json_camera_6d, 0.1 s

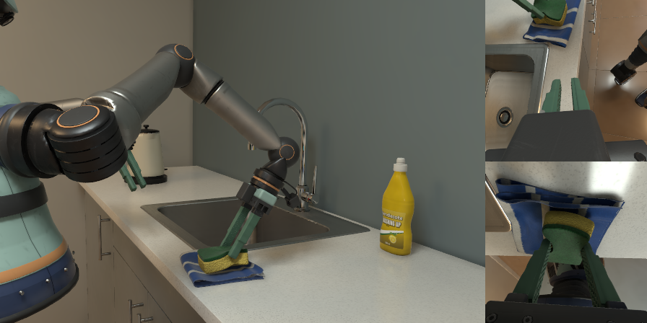R -26 179 927, -49 87 -7, 36 13 -92, 42. L -249 54 1059, 50 83 -26, -76 27 -60, 14. Camera 1260, 2 -99 -13
{"right": {"position": [-0.026, 0.179, 0.927], "rotation": [0.792, 0.480, 0.377, 0.360, 0.133, -0.924], "gripper": 0.042}, "left": {"position": [-0.249, 0.054, 1.059], "rotation": [0.425, -0.491, -0.761, -0.757, 0.269, -0.596], "gripper": 0.014}}

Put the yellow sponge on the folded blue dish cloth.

{"right": {"position": [-0.027, 0.182, 0.927], "rotation": [0.786, 0.489, 0.378, 0.358, 0.138, -0.923], "gripper": 0.041}, "left": {"position": [-0.250, 0.053, 1.059], "rotation": [0.424, -0.491, -0.761, -0.757, 0.269, -0.596], "gripper": 0.014}}
